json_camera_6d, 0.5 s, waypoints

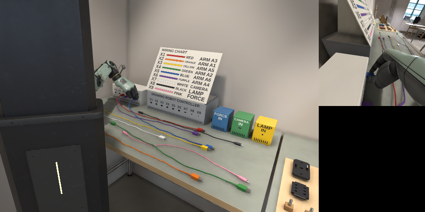R -167 -60 1345, 30 73 61, 68 29 -68, 0, tips 16 46 147, 21 75 150, 8 54 76, -14 52 68. Base. Camera 493, 4 -93 -36
{"arm": {"position": [-0.167, -0.060, 1.345], "rotation": [0.671, -0.617, 0.410, 0.677, 0.286, -0.678], "gripper": 0.000, "thumb": [0.016, 0.046, 0.147], "index": [0.021, 0.075, 0.150], "middle": [0.008, 0.054, 0.076], "ring": [-0.014, 0.052, 0.068]}, "base": [0.000, 0.000, 0.000]}

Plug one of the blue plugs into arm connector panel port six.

{"arm": {"position": [-0.169, -0.059, 1.344], "rotation": [0.671, -0.617, 0.411, 0.677, 0.285, -0.679], "gripper": 0.002, "thumb": [0.016, 0.043, 0.146], "index": [0.021, 0.076, 0.150], "middle": [0.008, 0.054, 0.076], "ring": [-0.014, 0.052, 0.068]}, "base": [0.000, 0.000, 0.000]}
